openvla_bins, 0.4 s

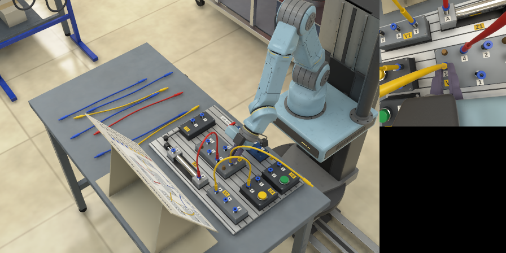R 151 109 1676, -47 82 32, -60 -57 56, 9. Base. Camera 1398, -5 -67 -74

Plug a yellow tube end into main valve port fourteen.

128 127 127 128 128 128 81 128 128 128
